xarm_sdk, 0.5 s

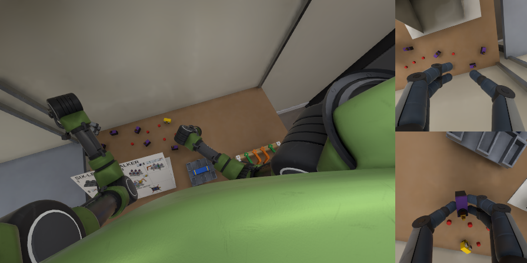R 387 -92 94, -1 5 -100, -46 89 5, 15, tips 0 -15 145, 12 17 146, -12 17 146. L 511 361 325, -2 -4 -100, 40 92 -5, 31, tips 0 25 146, 12 -24 147, -12 -24 147. Base. Camera 89 -17 1006, 36 -12 -93, -32 -95 0
right.set_servo_cartesian([386.6, -91.9, 93.6, 177.0, 0.7, -152.5])
right.set_gripper_position(104)
right.move_thumb(0.0, -15.5, 144.6)
right.move_index(11.5, 17.1, 146.0)
right.move_middle(-11.5, 16.9, 146.0)
left.set_servo_cartesian([511.0, 361.0, 324.8, -177.3, 0.1, 156.7])
left.set_gripper_position(210)
left.move_thumb(0.0, 24.6, 145.7)
left.move_index(11.5, -23.6, 146.6)
left.move_middle(-11.5, -23.6, 146.6)
base.move(0.0, 0.0, 0.0)

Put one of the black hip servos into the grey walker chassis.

right.set_servo_cartesian([274.5, -137.9, 113.6, 176.8, 0.1, -174.8])
right.set_gripper_position(6)
right.move_thumb(0.0, -6.1, 140.7)
right.move_index(11.5, 9.2, 143.4)
right.move_middle(-11.5, 10.2, 143.6)
left.set_servo_cartesian([510.5, 360.5, 325.3, -177.3, 0.2, 156.7])
left.set_gripper_position(211)
left.move_thumb(0.0, 24.5, 145.8)
left.move_index(11.5, -23.0, 147.0)
left.move_middle(-11.5, -23.0, 147.0)
base.move(0.1, 0.0, 0.0)
